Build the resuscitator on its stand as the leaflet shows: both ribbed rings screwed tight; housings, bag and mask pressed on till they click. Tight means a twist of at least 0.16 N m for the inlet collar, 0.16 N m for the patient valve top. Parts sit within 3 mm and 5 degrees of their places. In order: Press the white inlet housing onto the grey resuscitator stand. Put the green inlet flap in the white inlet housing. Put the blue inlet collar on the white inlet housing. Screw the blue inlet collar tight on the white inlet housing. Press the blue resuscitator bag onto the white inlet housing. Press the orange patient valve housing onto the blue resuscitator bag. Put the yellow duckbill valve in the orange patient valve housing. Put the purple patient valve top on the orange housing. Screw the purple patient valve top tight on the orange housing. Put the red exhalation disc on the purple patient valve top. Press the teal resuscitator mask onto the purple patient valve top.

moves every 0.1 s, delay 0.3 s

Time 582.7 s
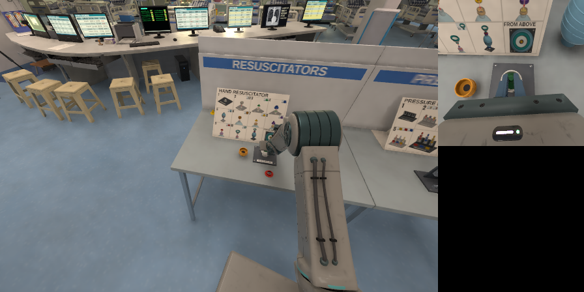C545 R567672418507574567600499491011e551564319

hold
R499496497
R499491492
R500484485500501500500
R501479478
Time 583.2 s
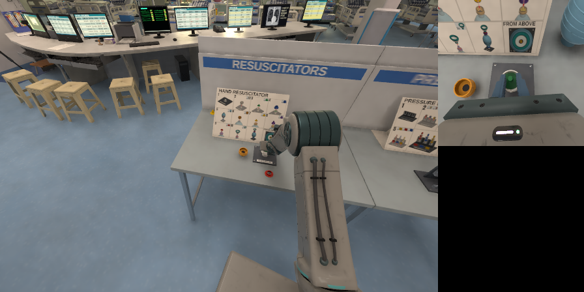C545 R567672418507574567600499491021e551564319

R510476473499503500540
R525478468499507501540
R536480466499510501540
R539481465499511501513
R540481464499511501500
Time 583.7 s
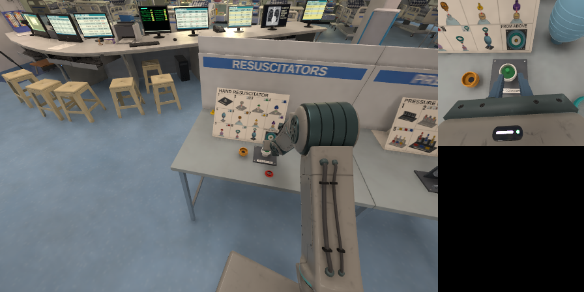C545 R572662406510574566599499485060e551552310

R541481464499511501500
R541481464499511501500
R540481464498511502500
R540481464498511502500
R541481464499511501500
